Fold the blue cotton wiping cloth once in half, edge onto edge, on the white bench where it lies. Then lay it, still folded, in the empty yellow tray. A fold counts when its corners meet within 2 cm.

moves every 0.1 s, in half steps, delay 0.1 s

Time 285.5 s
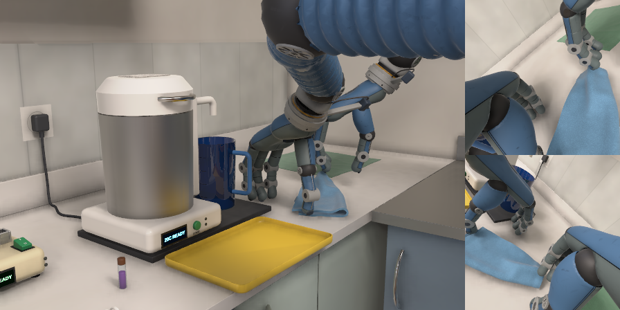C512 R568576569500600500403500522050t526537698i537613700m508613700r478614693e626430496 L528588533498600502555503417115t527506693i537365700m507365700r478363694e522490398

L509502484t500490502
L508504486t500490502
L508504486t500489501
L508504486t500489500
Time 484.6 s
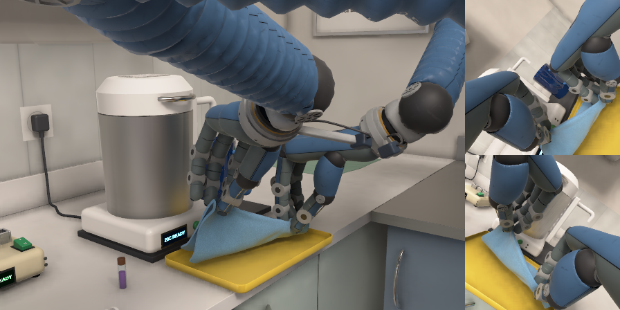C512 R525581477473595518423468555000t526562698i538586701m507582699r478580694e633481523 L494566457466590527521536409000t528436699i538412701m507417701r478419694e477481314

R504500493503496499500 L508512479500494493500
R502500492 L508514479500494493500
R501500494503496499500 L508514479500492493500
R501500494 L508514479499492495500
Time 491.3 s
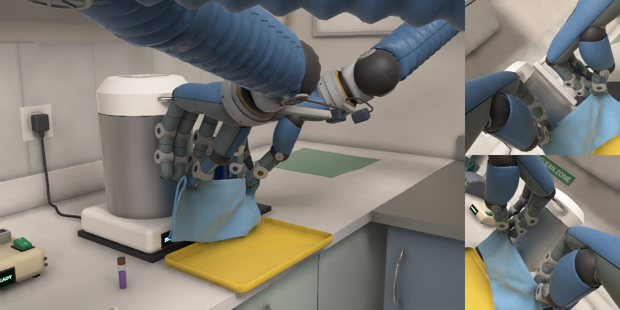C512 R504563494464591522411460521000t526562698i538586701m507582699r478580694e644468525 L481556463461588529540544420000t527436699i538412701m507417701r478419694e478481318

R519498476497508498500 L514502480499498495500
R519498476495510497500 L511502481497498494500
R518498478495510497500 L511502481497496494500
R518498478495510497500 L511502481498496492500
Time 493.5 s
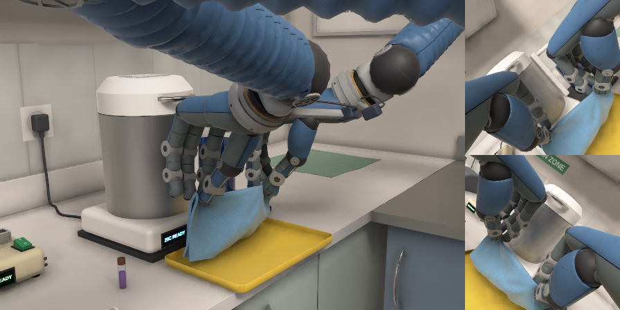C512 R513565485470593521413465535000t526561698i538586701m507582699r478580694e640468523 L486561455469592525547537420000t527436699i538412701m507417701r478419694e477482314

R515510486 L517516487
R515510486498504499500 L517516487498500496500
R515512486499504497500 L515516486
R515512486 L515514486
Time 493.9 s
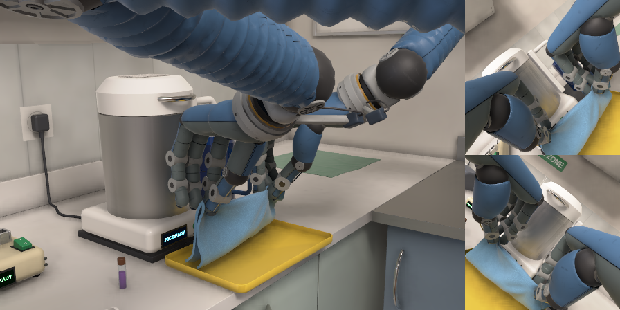C512 R515567483471593521414465538000t526561698i538586701m507582699r478580694e639469523 L488564453471593524547536420000t527436699i538412701m507417701r478419694e477483313

R514512487500502496500 L515514486499500497500
L512510491
R507502495
L504500498498500499500
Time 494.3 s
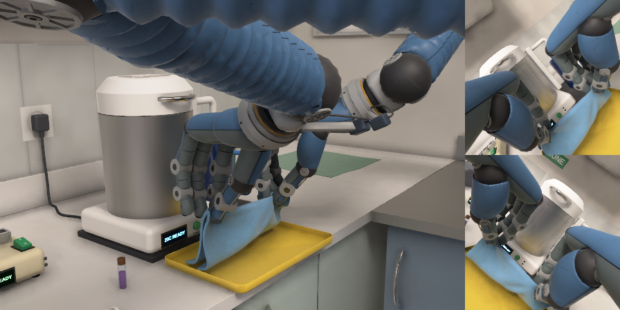C512 R517569481473594521414467539000t526561698i538586701m507582699r478580694e637469522 L490567451473593524548535419000t527436699i538412701m507417701r478419694e477484313

hold
hold
L503496499
hold
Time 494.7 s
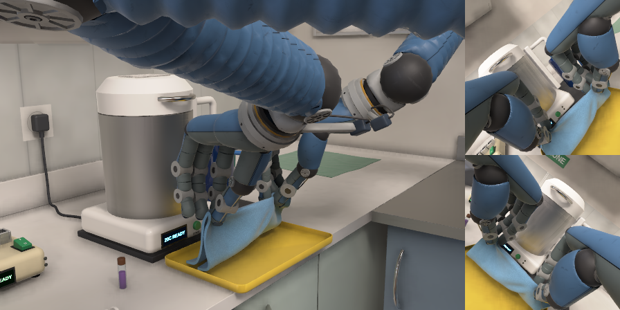C512 R517569481473594521414467539000t526561698i538586701m507582699r478580694e637469522 L491567451473593523548534419000t527436699i538412701m507417701r478419694e477484313

R499492502 L502490501
R494484506502498501500 L498476503501502503500
R489476510503496502500 L492464509502502504500e499496497
R486472513502494504500 L487456514504500505500e500494500
R486474513502494504500 L482456519506498506500
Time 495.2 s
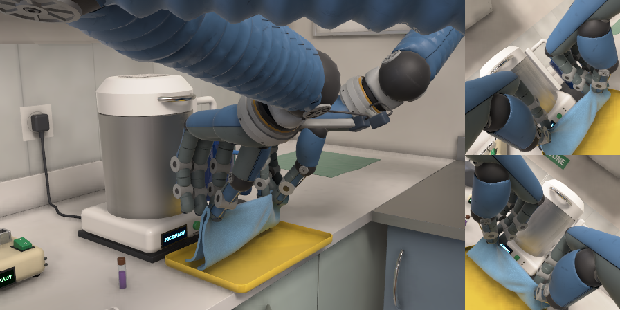C512 R516568482473594521414466538000t526561698i538586701m507582699r478580694e637468522 L490565452472593524547535419000t527436699i538412701m507417701r478419694e477483313

R486478513502494504500 L477458524508498507500
R487484511 L472464528507498508500
R488488509501498503500 L467472532507502508500
R490492506501500503500 L470480531505504507500
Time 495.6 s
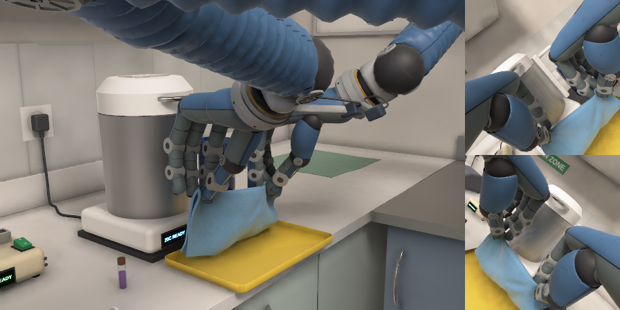C512 R513564484471593522413465535000t526562698i538586701m507582699r478580694e639466523 L485558456468591527546540421000t527436699i538412701m507417701r478419694e477481314

R493494505500502504500 L471486530505506507500
R496494502 L481490521503506506500
R499496502499502502500
hold
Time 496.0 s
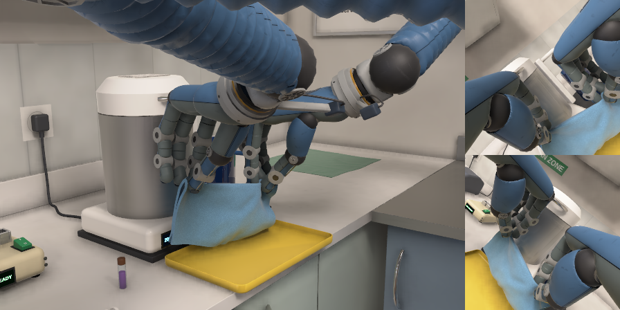C512 R511564485469593522414463535000t526562698i538586701m507582699r478580694e639466523 L480556461466589529542542420000t527436699i538412701m507417701r478419694e478481315

hold
hold
hold
hold
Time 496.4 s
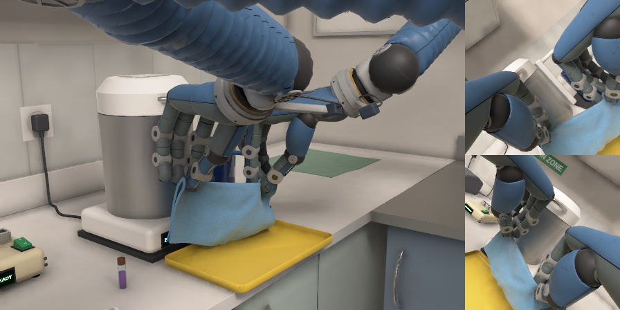C512 R511564485469593522414463536000t526562698i538586701m507582699r478580694e639466523 L480556462465589530542543420000t527436699i538412701m507417701r478419694e478481315

hold
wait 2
L502506497498498499500
R505498496503500499500 L503516495
L505524491498496496500
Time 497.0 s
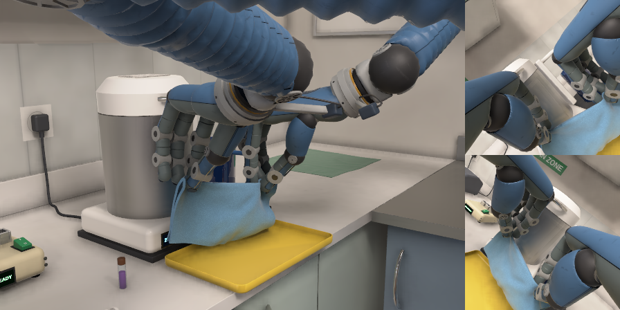C512 R511564485469593522414463536000t526562698i538586701m507582699r478580694e639466523 L480556462466589530542543420000t527436699i538412701m507417701r478419694e478481315

R508500493504500498500e491510499 L507524488
R508498493501500498500e494508499 L511522485499498495500
R511500493 L517518482496498495500
R513500494 L523514481495498493500
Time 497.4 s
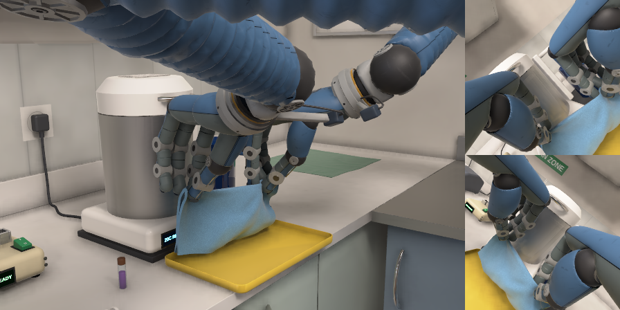C512 R512564484470593523414464535000t526562698i538586701m507582699r478580694e638467522 L481561460467590528544541420000t527436699i538412701m507417701r478419694e477483315

R514500492499500497500 L524508479
R514498492 L523506481496498495500
R512498491 L520504482496498495500
R508498493498500499500 L515504486496498495500
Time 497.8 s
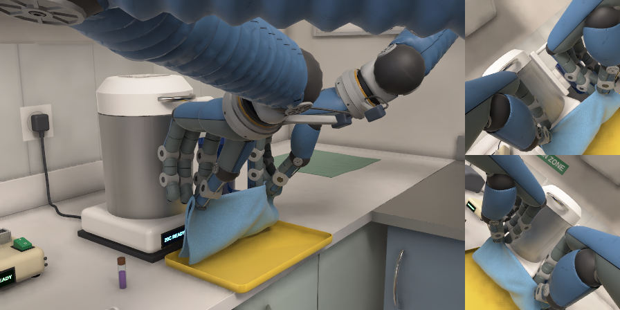C512 R514564484471593523414464535000t526562698i538586701m507582699r478580694e639466522 L484563457470592526546538420000t527436699i538412701m507417701r478419694e477483314

L510500492
R503498499
R503498499
hold
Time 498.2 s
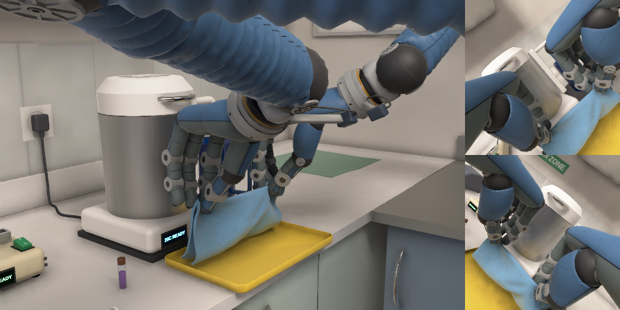C512 R515565483471593522413465536000t526562698i538586701m507582699r478580694e639466522 L486564455471593525548536420000t527436699i538412701m507417701r478419694e477483314

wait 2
R507496495500502500500 L507496495
R511498490 L511498490
R514498487 L515498486
R514498485500502500500 L516498484
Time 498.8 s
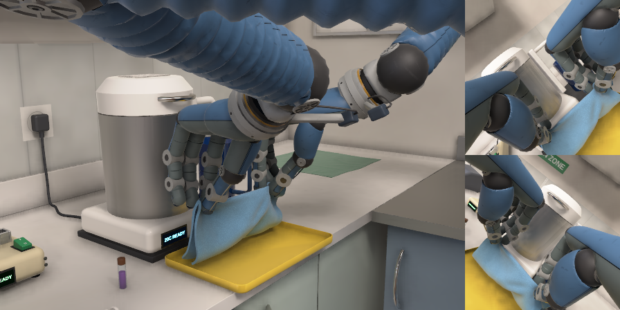C512 R515565482472593522414465536000t526562698i538586701m507582699r478580694e639466522 L487564455471593525548536420000t527436699i538412701m507417701r478419694e477483314

R511498490
L507498492
hold
R503498499 L503498499
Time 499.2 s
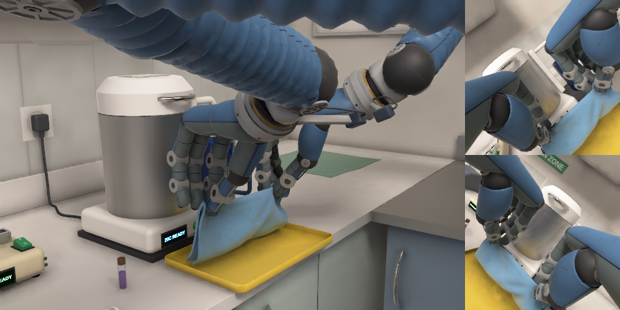C512 R517565481472593522414465537000t526562698i538586701m507582699r478580694e638466522 L489564453471592525548536420000t527436699i538412701m507417701r478419694e477483313

hold
hold
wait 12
R507500495 L508500493
R512502491 L514502487
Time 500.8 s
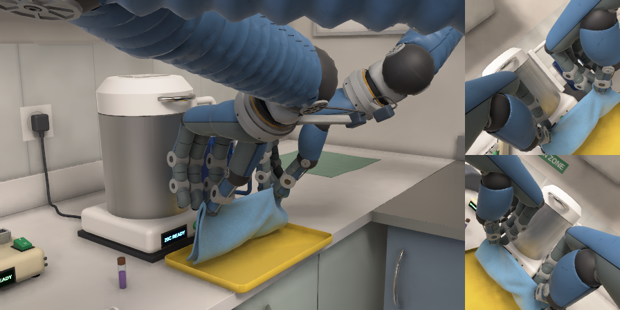C512 R517565481472593522414465537000t526562698i538586701m507582699r478580694e638466522 L489564453471593525548536420000t527436699i538412701m507417701r478419694e477483313

R517506487499502502500 L518506485498500499500
R517508487499504502500e492520502 L518508485
L512506491498500496500
hold
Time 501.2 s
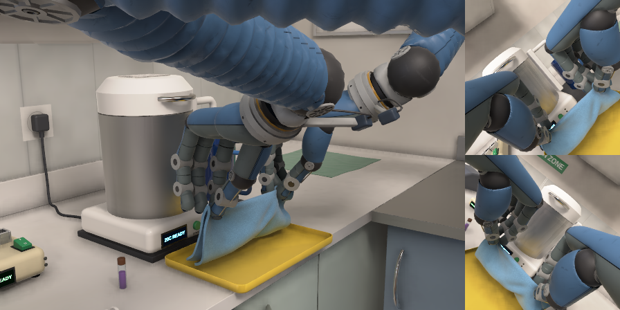C512 R519566479471593522415465538000t526562698i538586701m507582699r478580694e638467522 L491565451472593524548536420000t527436699i538412701m507417701r478419694e477483312

hold
hold
hold
hold
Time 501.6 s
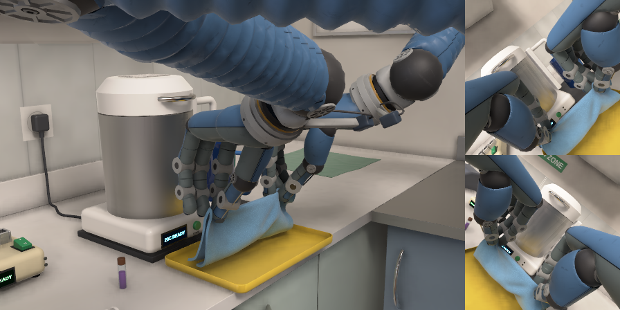C512 R519567479472593522415465539000t526562698i538586701m507582699r478580694e638468522 L491566450473593523548534419000t527436699i538412701m507417701r478419694e477483312

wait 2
R499494502 L504494498
R495492504 L505492496
R494490506 L507490495
R494488506 L507490495
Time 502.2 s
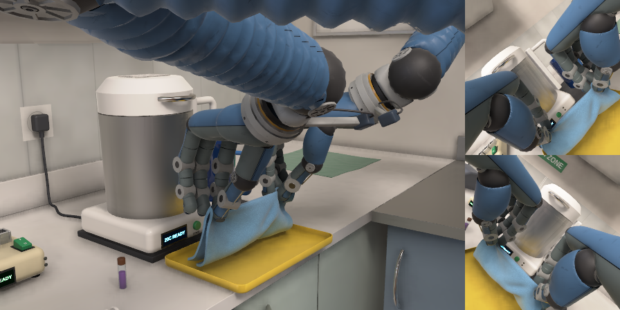C512 R518566479472593522415465539000t526562698i538586701m507582699r478580694e638467522 L492565450473593524548534419000t527436699i538412701m507417701r478419694e477483312

R495490504
L504494498
hold
hold
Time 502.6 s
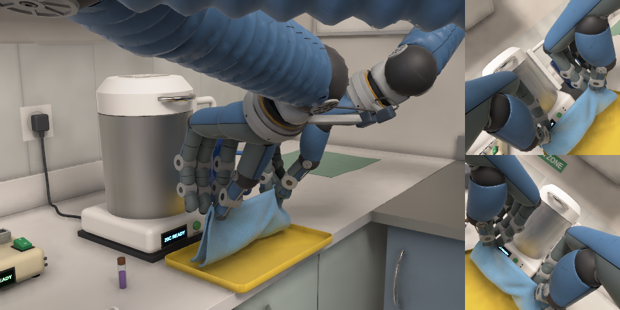C512 R518565480472593522415465539000t526562698i538586701m507582699r478580694e638467522 L492564449473593523548534419000t527436699i538412701m507417701r478419694e477482311

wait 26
R502494501 L501486503501500503500
R502490501500498500500 L499474506
R502486504500496500500 L498460511502502504500
R505484507 L502456513504502505500e501492505
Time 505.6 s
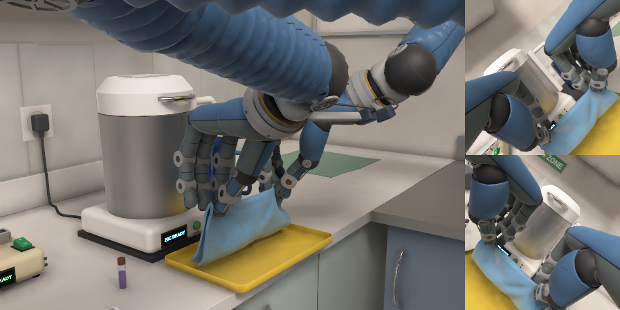C512 R517564480472593522414465538000t526562698i538586701m507582699r478580694e638466522 L492561450472593524548535419000t527436699i538412701m507417701r478419694e477481312

R507484511501496503500 L505456515505504507500
R509484512500496504500 L507456516506504510500
R509486512500496504500 L509458517506504510500
R507488511498496503500 L508464514
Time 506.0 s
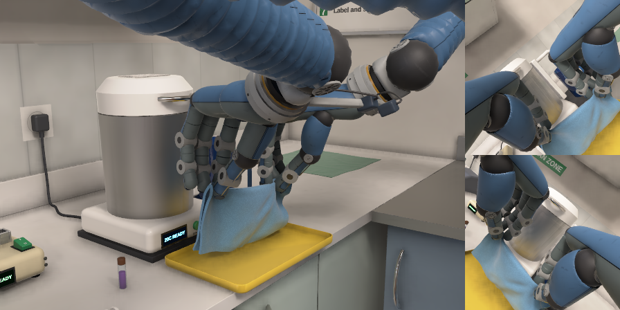C512 R518562482470593521414464536000t526562698i538586701m507582699r478580694e643466524 L492554453468591527544540420000t527436699i538412701m507417701r478419694e478479312

R506492506 L507476508502502504500
L504486505
hold
hold
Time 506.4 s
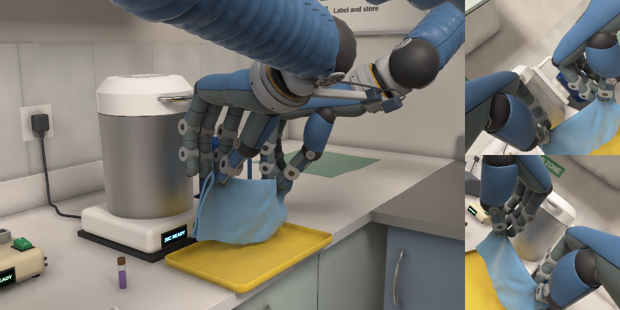C512 R519561483469593520414463535000t526562698i538586701m507582699r478580694e645466525 L492552455467590528543541420000t527436699i538412701m507417701r478419694e478478313

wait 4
R499500509502498501500 L506490510502502504500
R497506521501496503500 L507482523504502509500
R491510536502492501500e522520513 L507476536505500512500
R484510544503486502500 L504476544504498514500
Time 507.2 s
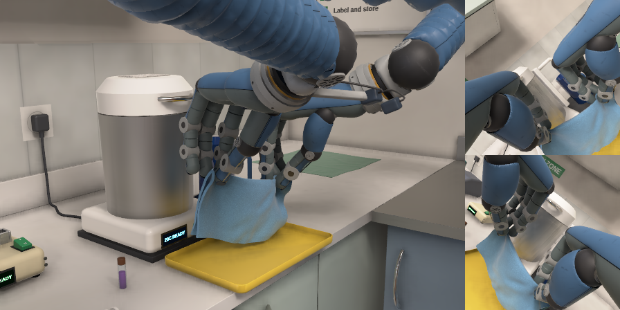C512 R518562484468593521414463534000t526562698i538586701m507582699r478580694e646466525 L493551456466589530541543420000t527436699i538412701m507417701r478419694e478478315

R476506546506484501500 L495482541504496514500
R468502539511482502500 L487488534502496513500
R461498531512482503500 L479494520504496509500
R456496523512482503500 L475496511507498508500
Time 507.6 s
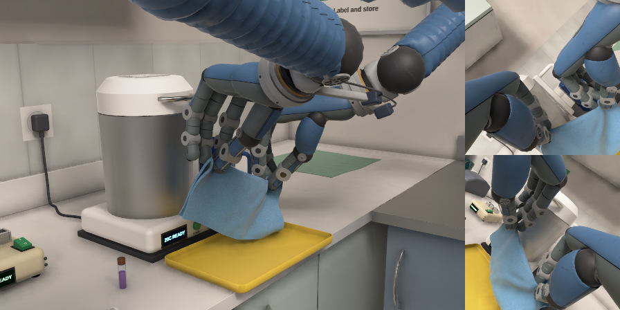C512 R514564492467592521411462524000t526562698i538586701m507582699r478580694e649467526 L491548464458586530539547421000t527436699i538412701m507417701r478419694e479477324

R459496518511484504500 L475498504508498507500
R467496513510486503500e487514499 L481500501
R482496508 L488498500
hold
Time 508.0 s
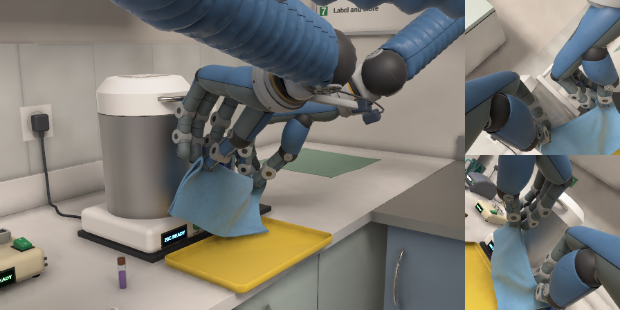C512 R507564496464590523409460515000t527562698i538587701m507582699r478580694e648467526 L487548465455583532539551423000t527436699i538412701m507417701r478419694e479478324

R499494502 L501496498502500501500
hold
hold
hold
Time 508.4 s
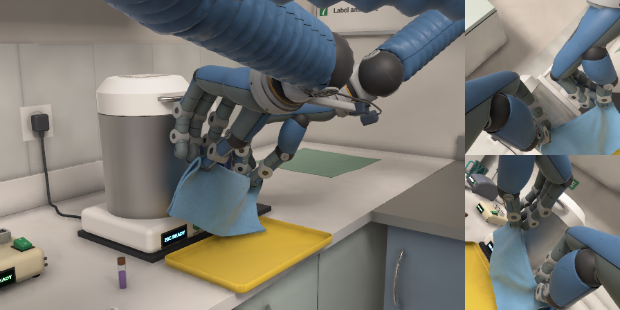C512 R506564496463590523409459513000t527562698i538587701m507582699r478580694e648468526 L487548465454583533538552424000t527436699i538412701m506417701r478419694e479479323

L501496498
L501496498
R499496497
hold
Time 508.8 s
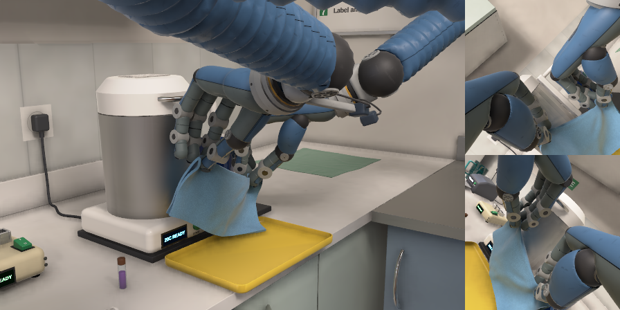C512 R506564496463590523410459513000t527562698i538587701m507582699r478580694e648468526 L487548465454583533538552424000t527436699i538412701m506417701r478419694e479479323

hold
hold
hold
hold
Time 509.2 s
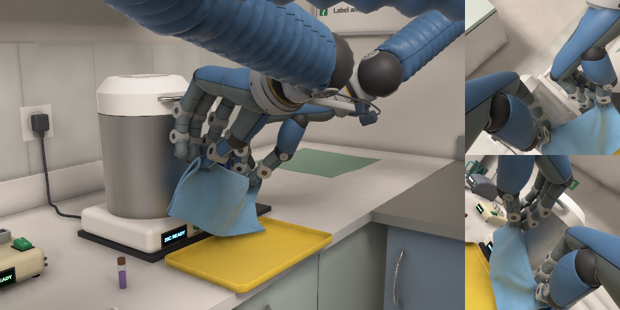C512 R506564496463590523410459513000t527562698i538587701m507582699r478580694e648468526 L487548465454583533538552424000t527436699i538412701m506417701r478419694e479479323

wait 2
R497488494502500501500 L500484493501502498500
R492478490503500502500 L497468489500502496500
R486464485505500503500 L495452485501502494500
R481460484504500505500 L494444483500502493500e500478468
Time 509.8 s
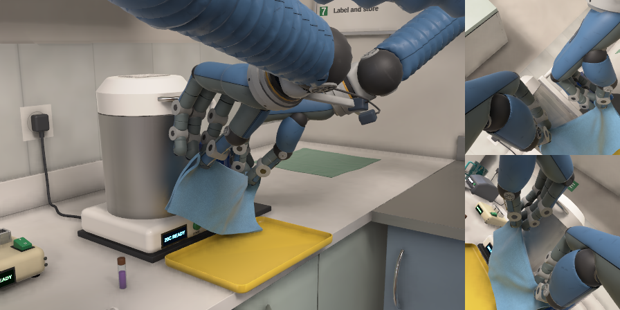C512 R504561495462589525410458512000t527562698i538587701m507582699r478580694e647467525 L486544464456583534539551423000t527436699i538412701m507417701r478419694e479476320

R475466488499498506500 L496452486499496495500
R472476493492498509500 L496460491497490498500
R470486499487496511500 L498470496496484500500
R473492503484496512500 L498476499495482504500
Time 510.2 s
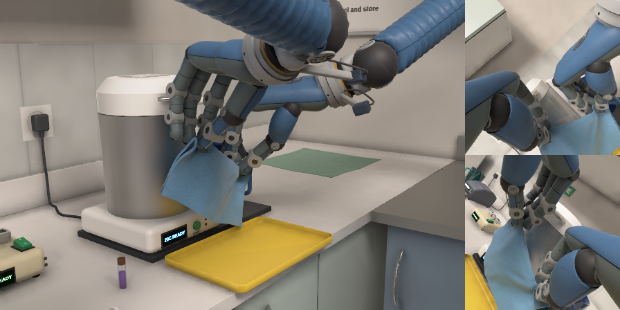C512 R499557494458588522411455513000t527562698i538587701m507582699r478580694e645466525 L485538462457585531543549424000t527436699i538412701m507417701r478419694e479472320

R479494504486496513500 L500480500495482504500
R483494502488496512500 L503484499495486504500
R491494499493498508500 L502488497
hold
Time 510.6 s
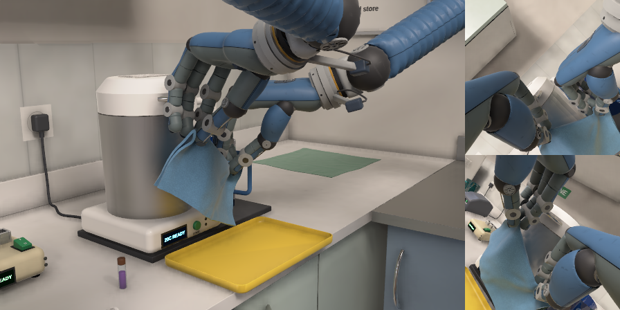C512 R496557494454587515413452514000t527562698i538587701m507582699r478580694e647470526 L485535462454585526548548427000t527436699i538412701m506417701r478419694e480470324

hold
L501496498
hold
hold
hold
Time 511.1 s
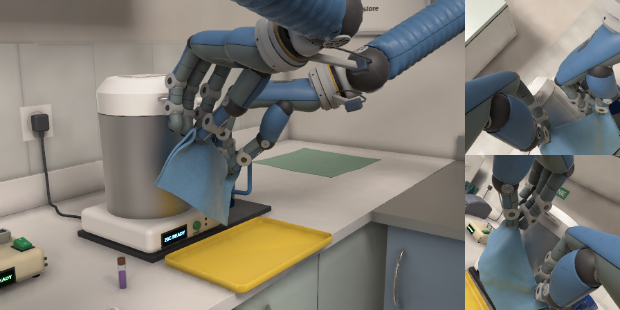C512 R495556494453587514414451514000t527562698i538587701m507582699r478580694e647472527 L485535462453585525548548427000t527436699i538412701m506417701r478419694e481469326

hold
R503496499503502499500 L500502496501502498500
R507494500504504498500 L500508496504504498500
R509494501506506497500 L499514495505506496500
R509492501507508495500e482490492 L497516494505506496500
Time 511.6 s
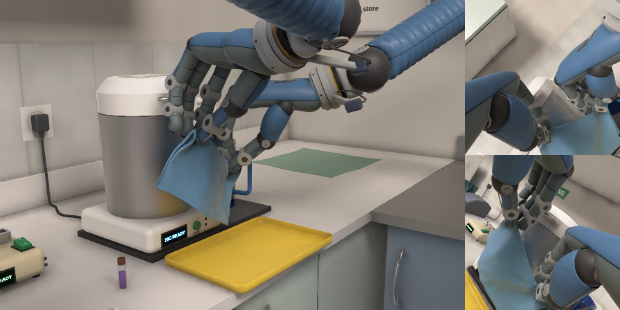C512 R496556495453587516414451515000t527562698i538587701m507582699r478580694e647471527 L484536462454585526548548427000t527436699i538412701m507417701r478419694e480469325

R508494502507508495500 L499516495505508496500
R508494502507508495500 L499516495505508496500
R508492502507508495500 L498516496505508496500
R509492501507508495500 L498516496505508496500
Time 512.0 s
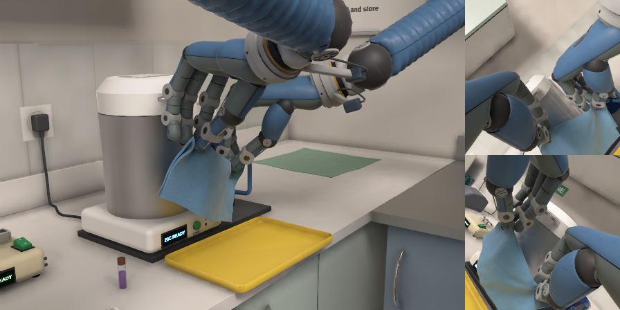C512 R498556496457587522414453517000t527562698i538587701m507582699r478580694e645469525 L484539462458585530546549426000t527436699i538412701m507417701r478419694e479473320

R509492501507508495500 L498514496504506498500
R508494502507508495500 L499514495504506498500
R506496501
hold
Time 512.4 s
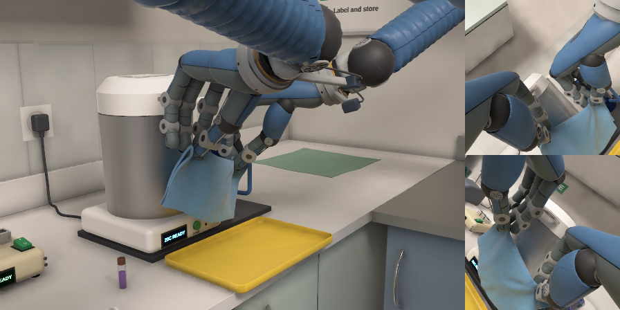C512 R499555496460587527413454519000t527562698i538587701m507582699r478580694e642466524 L483542462460585533544550425000t527436699i538412701m507417701r478419694e478476316

L503498499501500498500
L503496499
hold
hold
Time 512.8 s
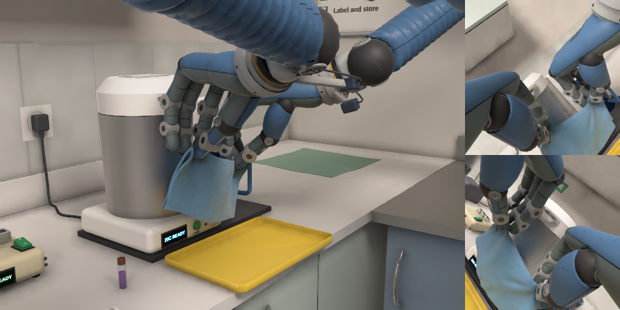C512 R499555496460587528413454519000t527562698i538587701m507582699r478580694e642465523 L484543462461586534544550425000t527436699i538412701m507417701r478419694e478476316

hold
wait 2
R509506496 L504506498499502502500
R517514491498500499500 L506514497499504502500
R525520489495502497500 L509520496497504501500
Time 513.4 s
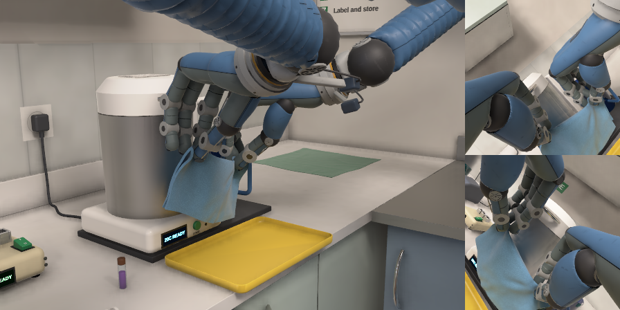C512 R500556496461588528413455519000t527562698i538587701m507582699r478580694e642466524 L484544462461586533543549425000t527436699i538412701m507417701r478419694e478477316

R530518488493504496500 L510518499497504501500
R535514488491506495500 L511514502497504498500
R538512490491506495500 L510514506497504498500
R539512493491508495500e509508505 L511514509
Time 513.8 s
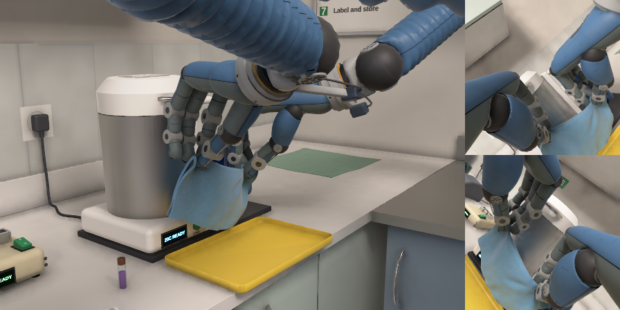C512 R504559494463589525413457523000t526562698i538587701m507582699r478580694e643466524 L485546462462586533542548423000t527436699i538412701m507417701r478419694e478477316

R538512494491508495500e509508505 L512514512497504501500
R535512495491508495500e507508504 L512514512
R531510495493508496500e503504502 L509512512498502499500
R524506495e499508502 L507508508
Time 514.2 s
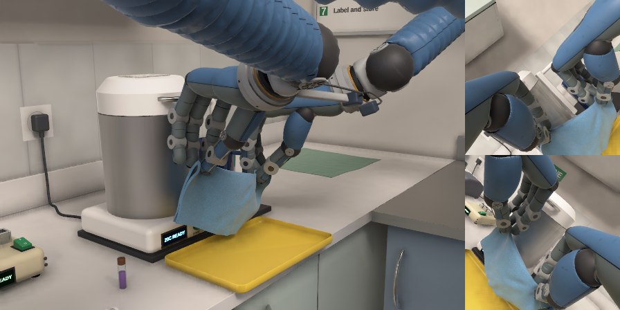C512 R511562493466591522413460530000t526562698i538586701m507582699r478580694e647467526 L487550464462587532540547421000t527436699i538412701m507417701r478419694e478478319

hold
hold
hold
hold
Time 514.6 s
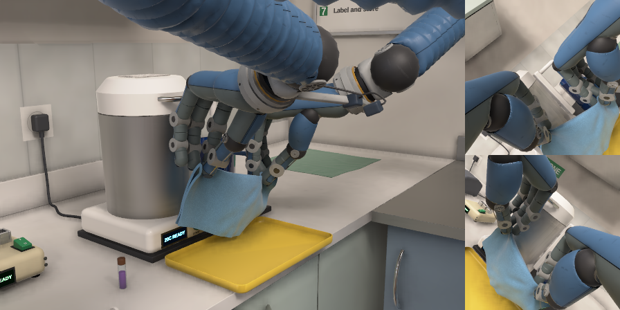C512 R512562493467592522413461531000t526562698i538586701m507582699r478580694e647468526 L487550465463587532541546421000t527436699i538412701m507417701r478419694e478478320

hold
hold
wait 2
R506496490498502499500 L495506497499498497500
R511496481497504498500 L489514496498498496500
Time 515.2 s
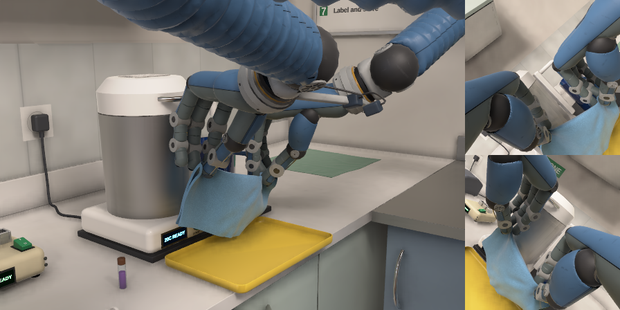C512 R512562493467592522413461531000t526562698i538586701m507582699r478580694e647468526 L487550465463587532541546421000t527436699i538412701m507417701r478419694e478478320

R511496477 L485524494496498495500
R509498477499504497500 L485526489498498496500
R503498479 L487528486498498496500
R501498478502502497500 L491526483499498495500
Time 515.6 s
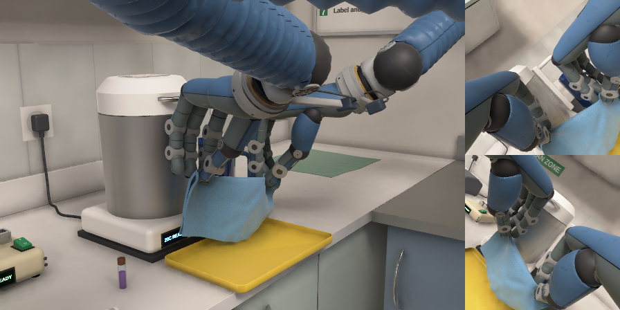C512 R514562490468592521414463534000t526562698i538586701m507582699r478580694e646467525 L485554464465589530543544421000t527436699i538412701m507417701r478419694e478479320

R501500478500502496500 L495526481497498494500
R500500479500504496500 L499526478497498494500
R502502480 L504524477495498493500
R503502483499502497500 L510520476495498493500e498514492
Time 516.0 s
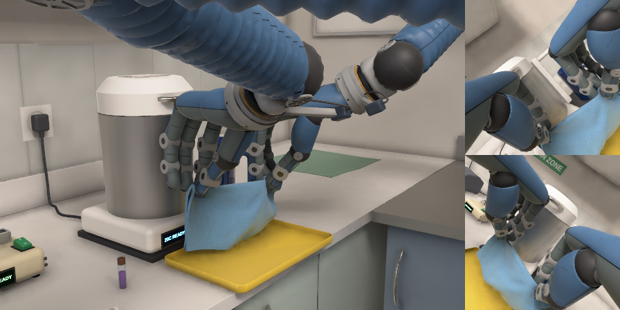C512 R514563487470593522413464535000t526562698i538586701m507582699r478580694e642466524 L484559461467590528545541421000t527436699i538412701m507417701r478419694e478481317

R506504485 L513514478494498494500
R507504488 L515512479494498494500
L513506486
L508502491
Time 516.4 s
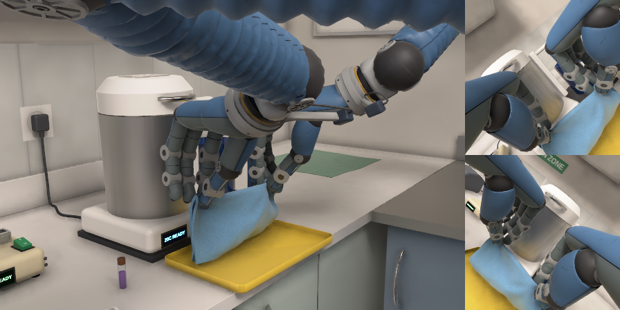C512 R514564484472593522413465536000t526562698i538586701m507582699r478580694e640465523 L485563457471592525547537420000t527436699i538412701m507417701r478419694e477482315

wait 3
R503496499
hold
R504496500
hold
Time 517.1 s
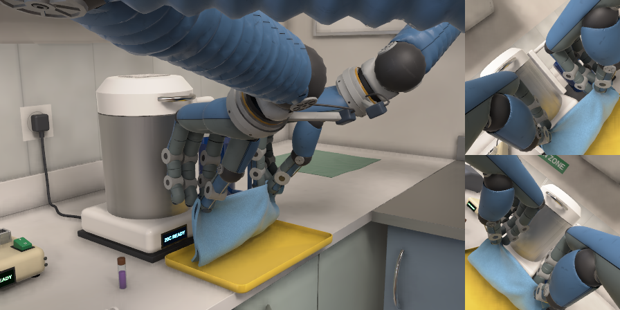C512 R515564484472593522413465536000t526562698i538586701m507582699r478580694e640465523 L486563456471593524548536420000t527436699i538412701m507417701r478419694e477482315

R504496500
hold
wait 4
R505496496500502500500 L501490503502500501500
R506496494 L497484505503498502500
